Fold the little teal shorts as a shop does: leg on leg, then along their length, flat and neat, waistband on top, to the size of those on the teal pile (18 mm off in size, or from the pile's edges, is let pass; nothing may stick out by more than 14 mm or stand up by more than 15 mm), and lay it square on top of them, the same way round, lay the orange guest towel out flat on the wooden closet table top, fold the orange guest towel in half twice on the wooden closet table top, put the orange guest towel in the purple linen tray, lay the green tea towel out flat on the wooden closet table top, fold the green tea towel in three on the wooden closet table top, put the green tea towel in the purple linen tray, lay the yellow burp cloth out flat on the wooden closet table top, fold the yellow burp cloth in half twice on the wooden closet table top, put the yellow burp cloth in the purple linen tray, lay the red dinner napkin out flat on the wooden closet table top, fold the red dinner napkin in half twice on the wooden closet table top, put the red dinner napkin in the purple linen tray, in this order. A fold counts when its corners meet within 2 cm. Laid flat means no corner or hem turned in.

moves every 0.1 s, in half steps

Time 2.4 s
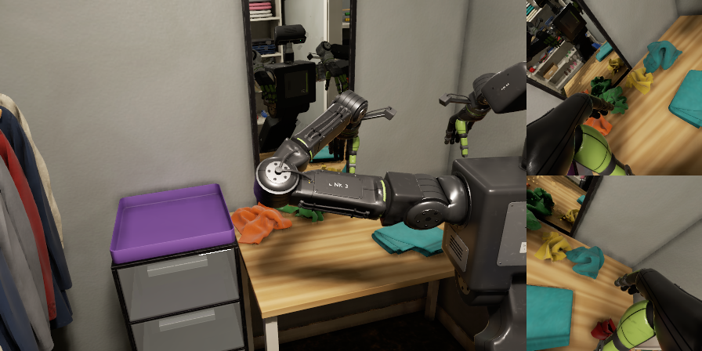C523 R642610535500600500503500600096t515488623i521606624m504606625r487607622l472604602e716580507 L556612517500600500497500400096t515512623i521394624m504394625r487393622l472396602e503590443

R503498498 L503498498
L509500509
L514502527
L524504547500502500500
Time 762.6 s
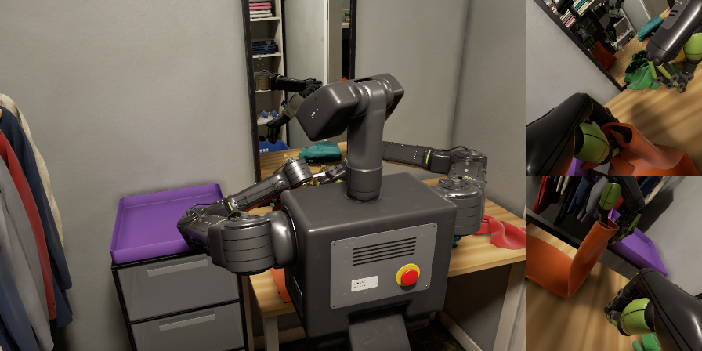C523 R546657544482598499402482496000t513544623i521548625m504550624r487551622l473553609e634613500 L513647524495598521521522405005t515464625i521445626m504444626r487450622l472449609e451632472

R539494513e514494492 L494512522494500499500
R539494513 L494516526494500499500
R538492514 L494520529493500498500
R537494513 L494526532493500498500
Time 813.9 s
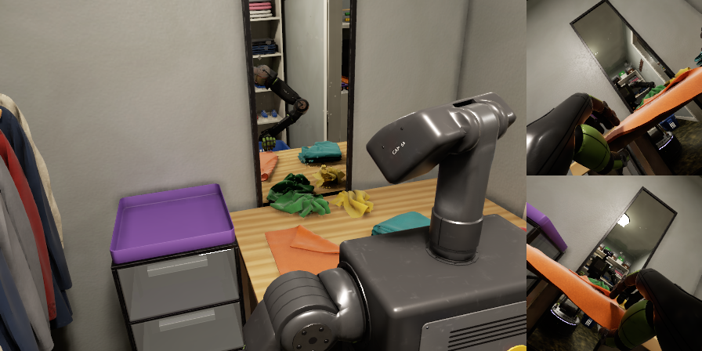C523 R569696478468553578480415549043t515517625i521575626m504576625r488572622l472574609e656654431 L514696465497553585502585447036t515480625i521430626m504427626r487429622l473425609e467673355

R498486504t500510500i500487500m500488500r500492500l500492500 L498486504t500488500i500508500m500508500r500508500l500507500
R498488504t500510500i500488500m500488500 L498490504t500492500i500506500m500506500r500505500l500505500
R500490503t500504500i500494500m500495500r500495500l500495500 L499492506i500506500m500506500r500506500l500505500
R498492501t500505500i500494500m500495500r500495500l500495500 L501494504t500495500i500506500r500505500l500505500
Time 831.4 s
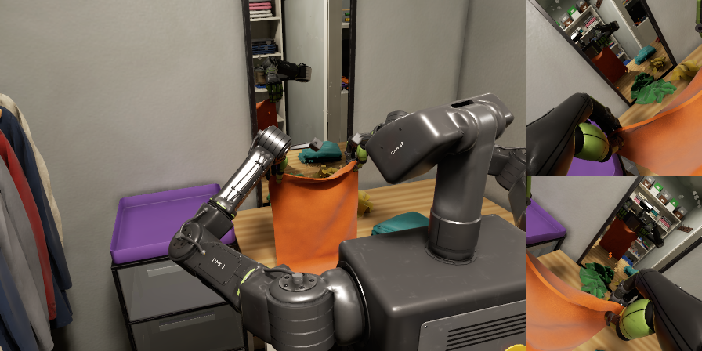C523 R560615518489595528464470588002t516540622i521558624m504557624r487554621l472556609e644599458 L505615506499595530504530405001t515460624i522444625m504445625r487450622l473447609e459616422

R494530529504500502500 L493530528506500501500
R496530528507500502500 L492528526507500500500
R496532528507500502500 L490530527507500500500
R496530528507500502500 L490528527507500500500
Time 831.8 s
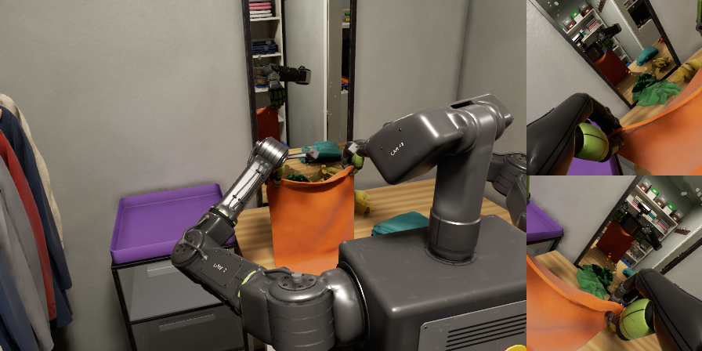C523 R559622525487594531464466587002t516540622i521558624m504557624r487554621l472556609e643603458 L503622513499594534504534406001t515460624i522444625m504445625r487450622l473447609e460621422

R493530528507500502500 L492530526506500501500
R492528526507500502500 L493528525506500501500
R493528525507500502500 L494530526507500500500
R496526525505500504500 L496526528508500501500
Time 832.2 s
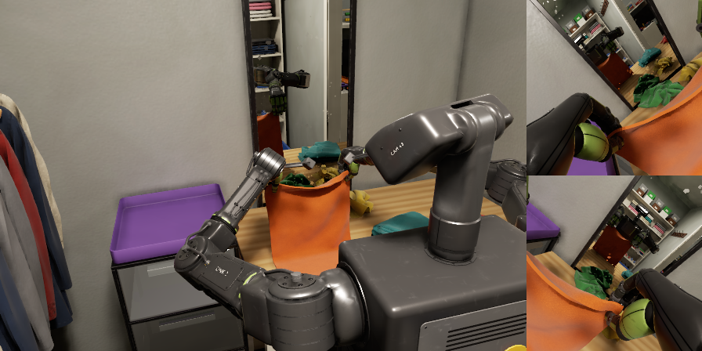C523 R557629531486592535465462585002t516540622i521558624m504557624r487554621l472556609e641608459 L502629519499593538504538407001t515460624i522444625m504445625r487450622l473447609e461625422

R495522521504500502500 L498522521506500501500
R495514514504500502500 L498514514504500499500
R498506504 L499506506
hold
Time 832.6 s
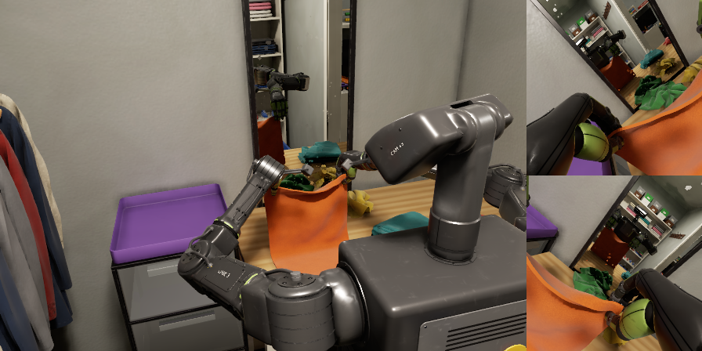C523 R556633535484591537465460585002t516541622i521558625m504557624r487554621l472556609e639610459 L501632523499591540504541409001t515460624i522444625m504445625r487450622l473447609e462627422

L500498497
hold
hold
hold
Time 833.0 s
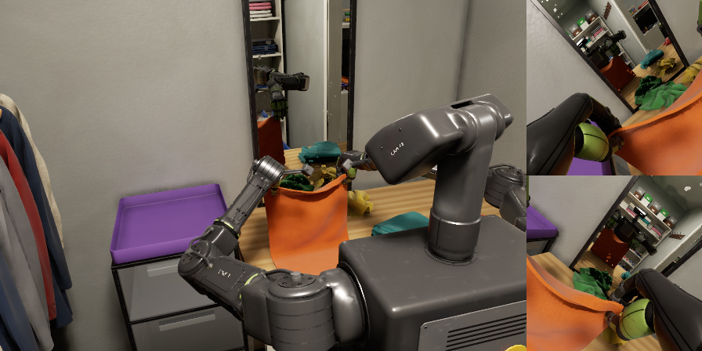C523 R557633535484591538465459585002t516541622i521558625m504557624r487554621l472556609e640610459 L501632523499591541504541409001t515460624i522444625m504445625r487450622l473447609e463627422

hold
hold
hold
hold
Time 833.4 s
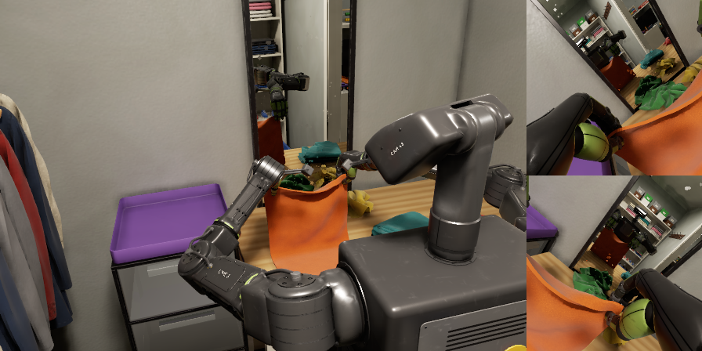C523 R557633535484591538465459585002t516541622i521558625m504557624r487554621l472556609e640610459 L501633523499591541504541409001t515460624i522444625m504445625r487450622l473447609e463627422

hold
hold
hold
R500502507 L498502504501498502500
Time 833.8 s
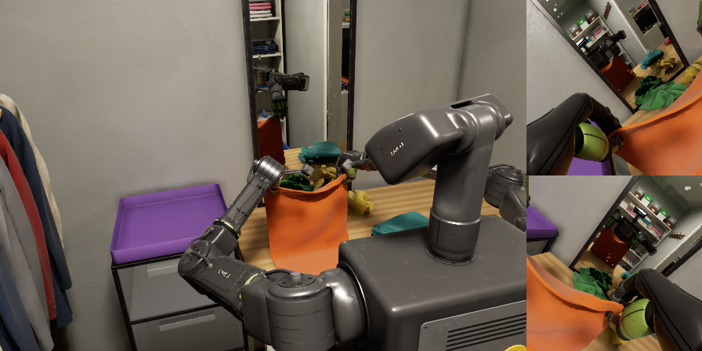C523 R557633535484591538465459585002t516541622i521558625m504557624r487554621l472556609e640610459 L501633523498591541504541409001t515460624i522444625m504445625r487450622l473447609e463627422

R499510516503498500500 L495508511503498500500
R498518524e487506502 L497518517504498499500
R497522530504496502500e485508503 L497524522504498499500
R497522530507496502500e487512502 L498524524506496501500l500501500
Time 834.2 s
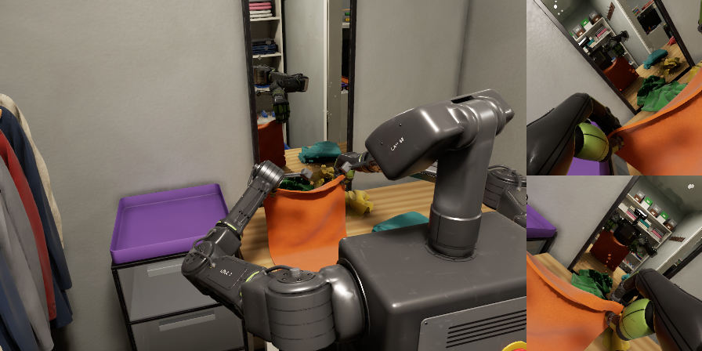C523 R556637541483590539464457583002t516541622i521558625m504557624r487554621l472556609e637611460 L500637528498590543505543410001t515460624i522444625m504445625r487450622l473447609e464628422

R498530524506496501500 L499530518504496502500
R498522521505496504500 L501522514506496501500
R500524520505498504500 L499524513506496501500
R500524517507498502500 L500522510507496500500
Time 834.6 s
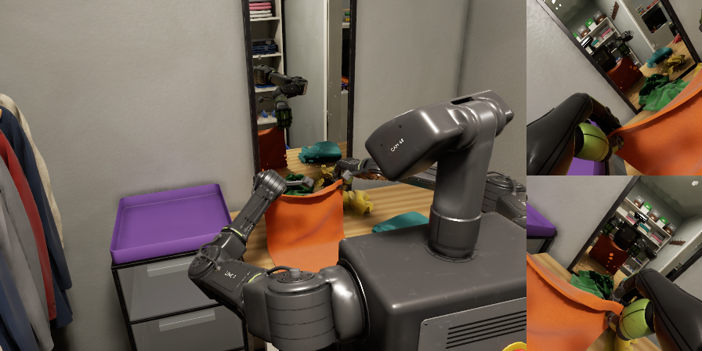C523 R555643547480589542463453580002t516541622i521558625m504557624r487554621l472556609e635615460 L500643532496589546508546412001t515460624i522444625m504445625r487450622l473448609e467631423

R501526514507496502500 L499524506508496501500
R501526512508496504500 L501524502511496502500
R503526508511496505500 L504526499510496500500
R502526499511496505500 L506526495510498500500
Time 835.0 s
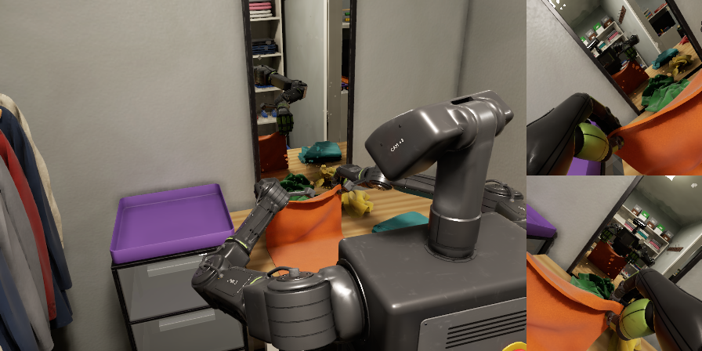C523 R555649550477585547462447576002t516541622i521559625m504557624r487554621l472556609e635620459 L500649533494585552510552415001t515460624i522444626m504445625r487450622l473448609e469636421

R504524492508498504500 L505526489510498500500
R506524481508500504500 L506526481508500501500
R510524473508500504500 L507524475508500501500e491524481
R512524469508500504500 L510522470508500501500
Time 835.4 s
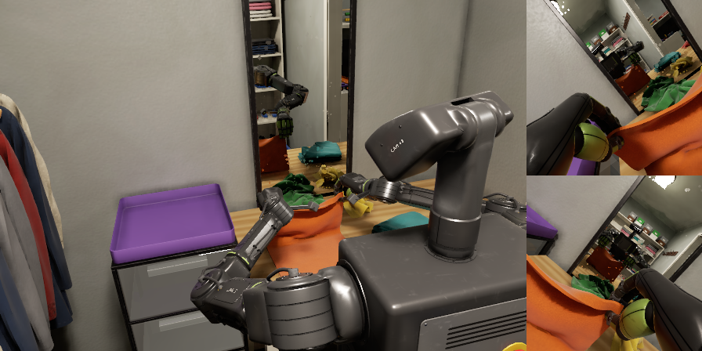C523 R557655546474582552463442573002t516541622i521559625m504557624r487554621l472556609e638628456 L502654529493581558510558419001t515460624i522444626m504445625r487450622l473448609e468643417

R512522469508500504500e521532482 L509524469508500501500
R510522470507500502500 L509524469508500501500
R509524471505500504500 L508524470507500500500
R507524472505500504500 L507524472506500501500
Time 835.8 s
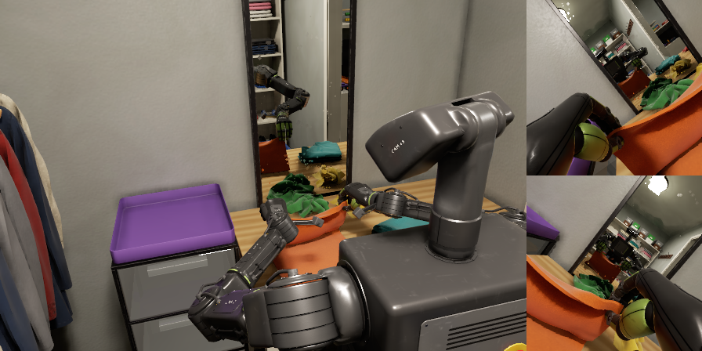C523 R559660540472578555465438570002t516541622i521559625m504557624r487554621l472556609e643635452 L504660523493578562510562422001t515460624i522444626m504445625r487450622l473448609e467649412

R507524475505500504500 L506524474506500501500
R507524475504500502500 L508524474506500501500
R507524472506500501500 L508524474506500501500
R508524474506500501500 L508524474
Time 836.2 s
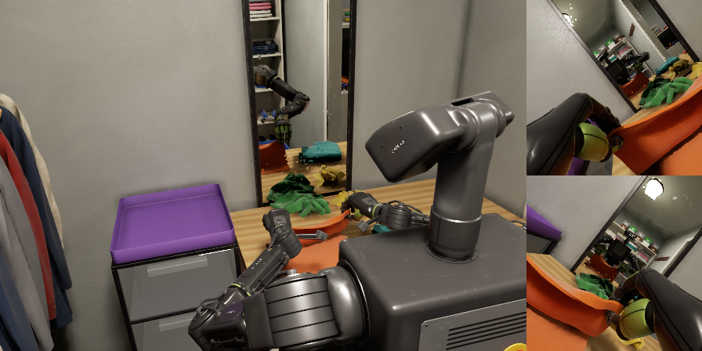C523 R561665535471576558466435567002t516541622i521559625m504557624r487554621l472556609e646642447 L505665518492576565509565425001t515460624i522444626m504445625r487450622l473448609e467655406

R508524474504500502500 L507524475504500499500
R508522474504500502500 L507524475506500501500
R507522472504500502500 L507524472506500501500
R507520475504500502500 L508522474e500516480
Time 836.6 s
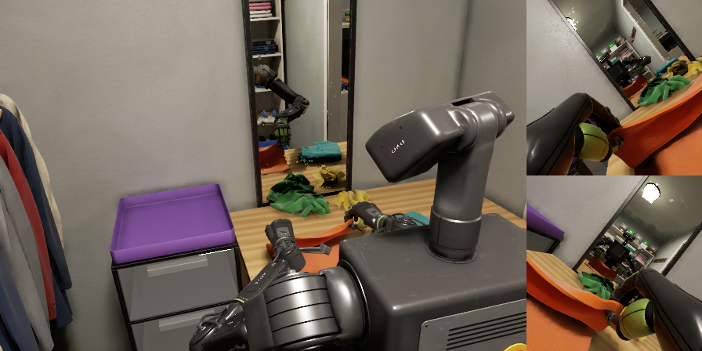C523 R562671530469574560467432566002t516541622i521559625m504557624r487554621l472556609e648648442 L507671513492573568509568427001t515460624i522444626m504444625r487450622l473448609e467660401

R507520475504500502500 L507520475503500500500e500512483
R507520475 L505520476503500500500e501514482
R507520475503500500500 L508520477503500500500e503514480
R506520478 L508518477
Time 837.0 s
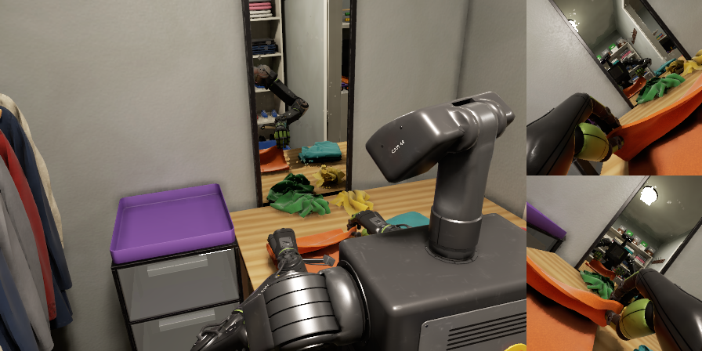C523 R564675525469572562467431564002t516541622i521559625m504557624r487554621l472556609e650653437 L508675508492572569509569428001t515460624i522444626m504444625r487450622l473448609e467663397

R506518478501500502500 L507518475503500500500
R506518478501500502500e507514482 L505518476
R505520476503500500500e507514482 L505518476503500500500
R506516481503500500500 L506514481
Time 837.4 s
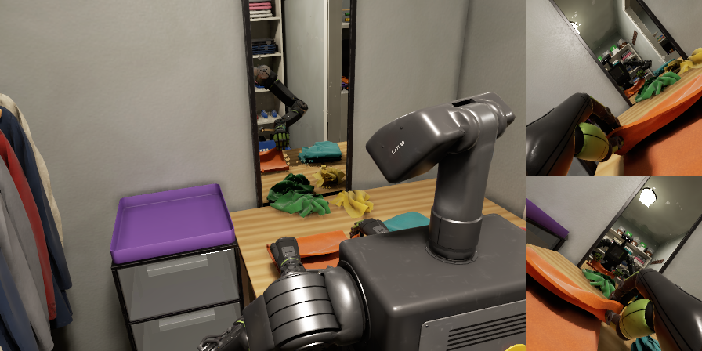C523 R565680520468571563468430563001t516542622i521559625m504557624r487554621l472556609e651657432 L510680504491571570508571430001t515460624i522444626m504444626r487450622l473448609e468666392

R505508486 L505510486
R502502493
hold
R499498498 L499498498
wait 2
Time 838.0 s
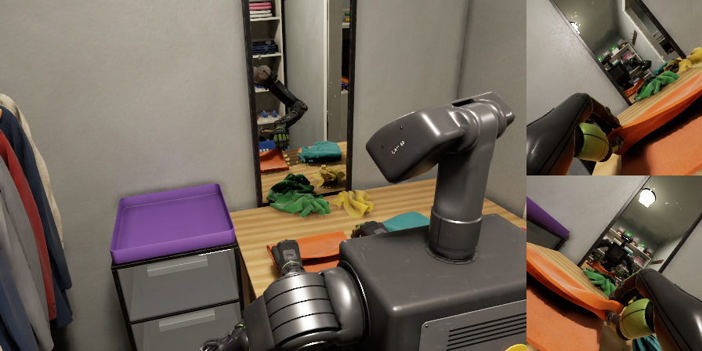C523 R566681520468571563468429563001t516542622i521559625m504557624r487554621l472556609e652658431 L510681503491571570508571430001t515460624i522444626m504444626r487450622l473448609e468667391

hold
R500496493 L500496493
R502494489 L502492489
R503492483501500502500 L501490484502500499500
R503492480 L501488482
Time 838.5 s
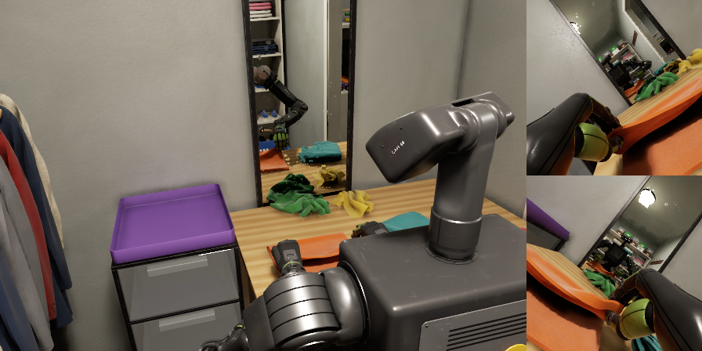C523 R566680518468570563468429563001t516542622i521559625m504557624r487554621l472556609e653658430 L510680501492571570509571430001t515460624i522444626m504444626r487450622l473448609e468667390

R503494480 L501492482503502500500
R503496483502502499500 L501494484
R499496486 L502498486
R499496486501500502500 L502498486
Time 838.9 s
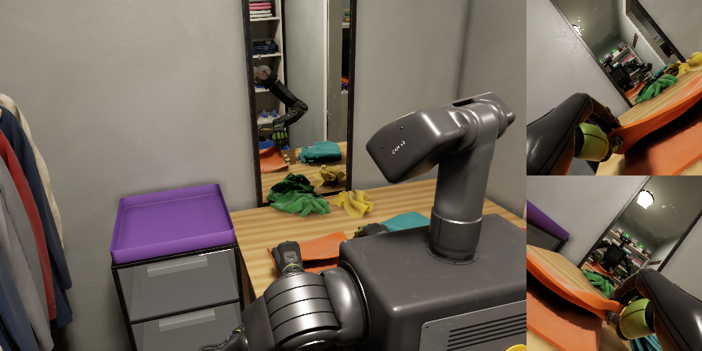C523 R566679514469570564469429563001t516542622i521559625m504557624r487554621l472556609e654659428 L511679498492570571508572431001t515460624i522444626m504444626r487450622l473448609e467667387

R502498489501500502500 L501500487
R502502489 L502500489
R500506490 L500504490
R500512490 L501510492
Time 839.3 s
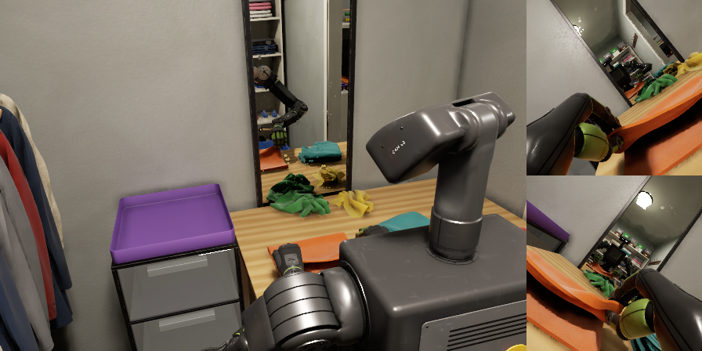C523 R566680512468570564469428562001t516542622i521559625m504557624r487554621l472556609e655660426 L511679496492570571508572431001t515460624i522444626m504444626r487450622l473448609e466668386

R500516493 L500516493
R500518493 L501518494e501502494
R500518493 L499518496e500502497
R501516494 L499516496e502504496
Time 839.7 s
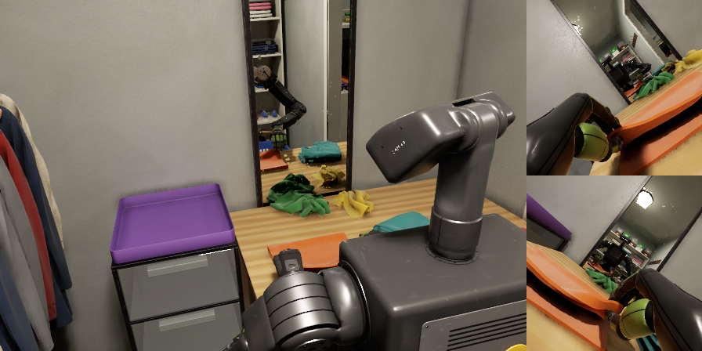C523 R566684511468570564469428562001t516542622i521559625m504557624r487554621l472556609e654662424 L511683495492570571508572431001t515460624i522444626m504444626r487450622l473448609e467668384

R500516497 L500516497e504504495
R500514497 L500514497
R500514497 L500516497
R500512497 L500516497
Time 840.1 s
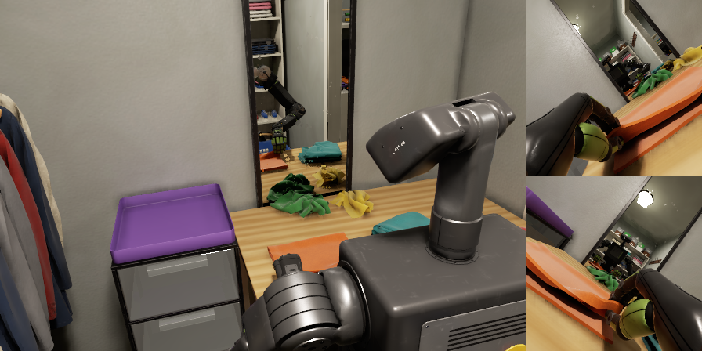C523 R567688511468570564469428562001t516542622i521559625m504557624r487554621l472556609e653664422 L511687494492570571508572431001t515460624i522444626m504444626r487450622l473448609e468669383

R500510497 L500512497
R500508497 L500508497
hold
hold
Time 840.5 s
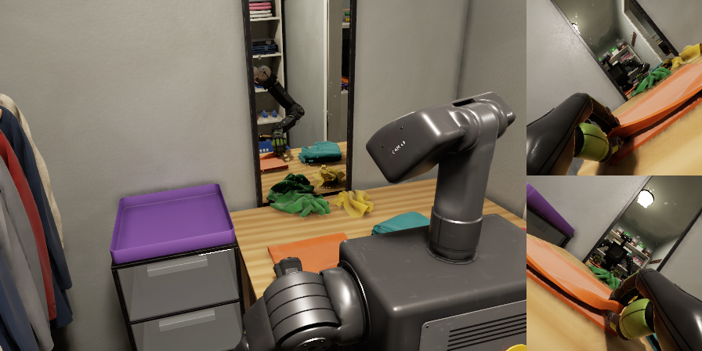C523 R567690510468570564469428562001t516542622i521559625m504557624r487554621l472556609e652665421 L511690494492570571508572431001t515460624i522444626m504444626r487450622l473448609e469670383

hold
R498488504 L498490501
R497478510 L498480507
R495468516499500498500 L495468514
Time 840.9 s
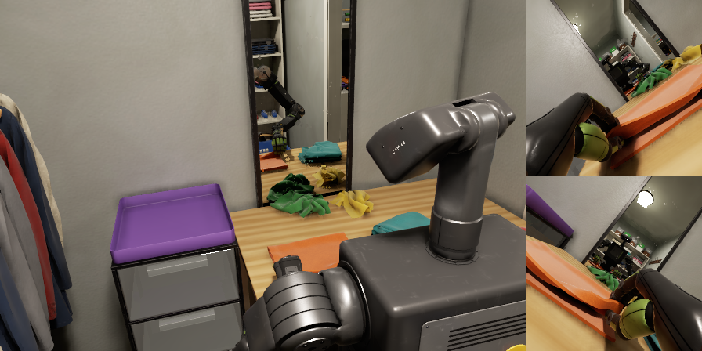C523 R566688512468569564469428562001t516542622i521559625m504557624r487554621l472556609e652664422 L511688495492570571508572431001t515460624i522444626m504444626r487450622l473448609e468670383

R493462520e503472538 L494460519498500501500
R492456526497500500500 L494458522497500500500
R491458529 L492456523497500500500
R490458530499500498500 L492456526497500500500
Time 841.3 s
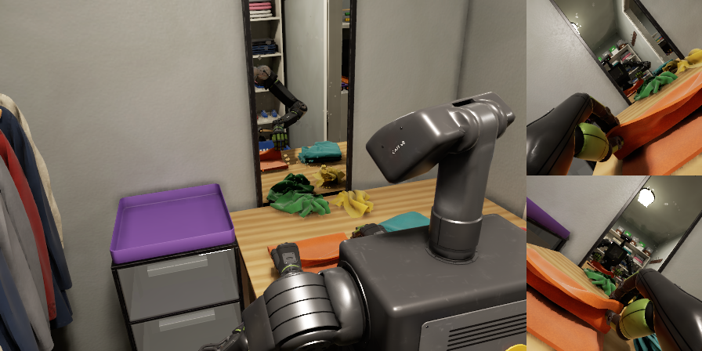C523 R565680517469571563469429564001t516542622i521559625m504557624r487554621l472556609e652658430 L510680500492571570508570429001t515460624i522444626m504444626r487450622l473448609e467666389

R490458530498500497500 L493456528497500500500e492474536
R489454533496500498500 L492456530497500500500e491472539
R490454537494500499500 L489456533494500499500
R488454538493500498500 L487454537494500499500
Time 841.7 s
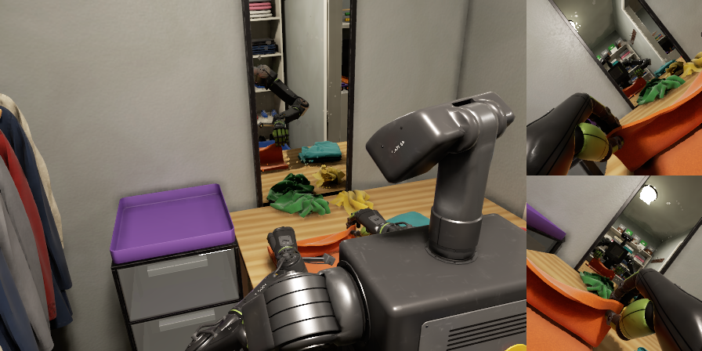C523 R562671525470573561468432566001t516541622i521559625m504557624r487554621l472556609e650651438 L508671507492573568508568427001t515460624i522444626m504444626r487450622l473448609e465661396

R488452538495500496500 L487450539494500499500
R487454539495500496500 L486450542493500500500
R486454542495500496500 L486452542493500500500
R486458545495500496500 L487458544494500499500
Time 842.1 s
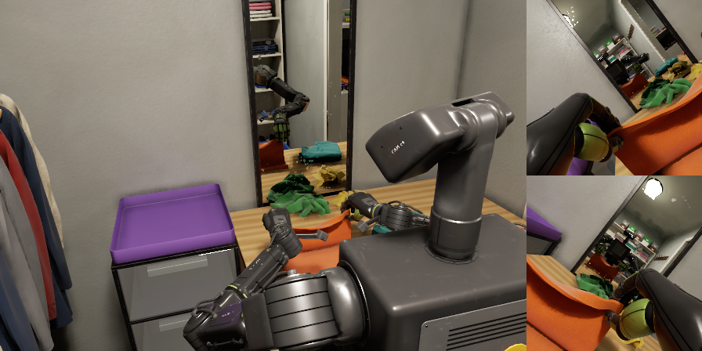C523 R559662534472577558466436569002t516541622i521559625m504557624r487554621l472556609e646642447 L505661516492577564508564424001t515460624i522444626m504444625r487450622l473448609e465653406

R486462545493500498500e473452537 L487462544493500498500
R486468545493500498500e469454535 L489466545494500499500
R487472547496500498500e465458530 L486472545494500499500t502481492i499512495m500505497
R484476546496500498500 L486478545494500499500t502485494i499510496
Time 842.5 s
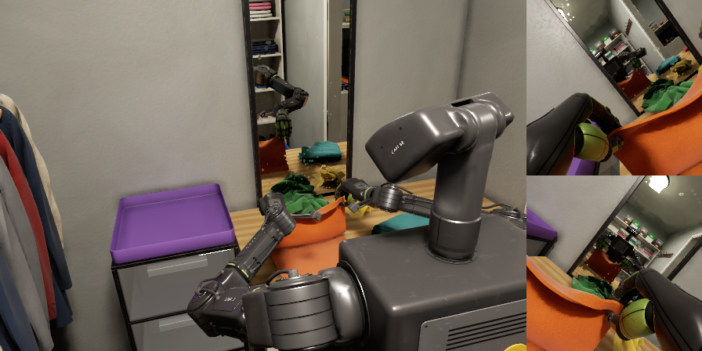C523 R556656544473580554465440571002t516541622i521559625m504557624r487554621l472556609e639633454 L502655526493580560509560421001t515460624i522444626m504445625r487450622l473448609e466646414

R484478546496500498500 L486480545t502483493i499511496m500505498
R489484535496500498500 L489486535497500500500t502480491i498513495
R495488521 L494490522497500500500t502481493i498512496m500505498
R501500504 L498502504500500500500t502485494i499510496m500504498e502494506
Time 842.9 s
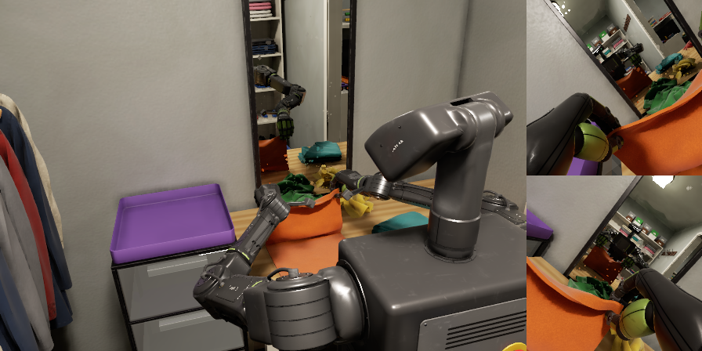C523 R554653553474582552464442573002t516541622i521559625m504557624r487554621l472556609e632627458 L499652534494582558509558419001t515460624i521444626m504445625r487450622l473448609e469641419

R505514489506500501500 L503516490506500501500e498510494
R506526478507500502500 L505528479508500501500
R508532474507500502500 L507534475507500500500
R510532473507500502500 L506534474506500501500
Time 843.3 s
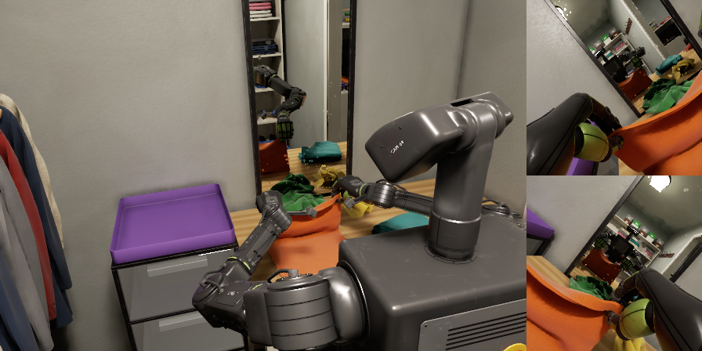C523 R555659549473579555465438570002t516541622i521559625m504557624r487554621l472556609e636636454 L501659531493579561509562422001t515460624i521443626m504444625r487450622l473448609e468647415

R509532471505500504500 L507530472506500501500
R507528472505500504500 L506528471506500501500
R507526475504500502500 L508526470506500501500
R507524472504500502500 L508524470506500501500
